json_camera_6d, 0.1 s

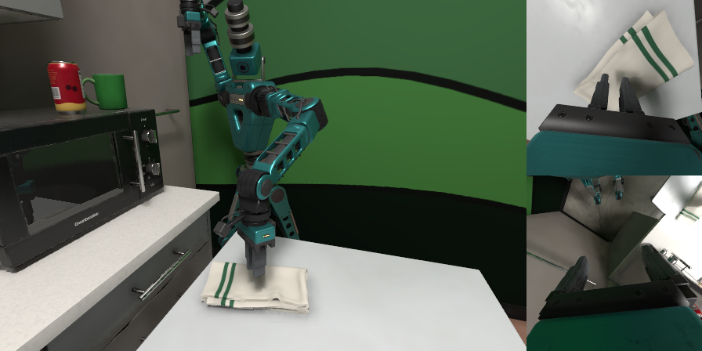R -262 -461 1073, 0 95 31, 45 28 -85, 94. L -18 217 685, 0 95 31, -50 -27 83, 22. Camera 1259, 0 -95 -31
{"right": {"position": [-0.262, -0.461, 1.073], "rotation": [0.892, -0.142, 0.429, 0.452, 0.278, -0.848], "gripper": 0.094}, "left": {"position": [-0.018, 0.217, 0.685], "rotation": [-0.868, 0.156, -0.472, -0.497, -0.267, 0.826], "gripper": 0.022}}

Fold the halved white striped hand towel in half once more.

{"right": {"position": [-0.262, -0.462, 1.073], "rotation": [0.892, -0.142, 0.429, 0.452, 0.277, -0.848], "gripper": 0.094}, "left": {"position": [-0.053, 0.216, 0.692], "rotation": [-0.971, 0.075, -0.227, -0.239, -0.299, 0.924], "gripper": 0.022}}
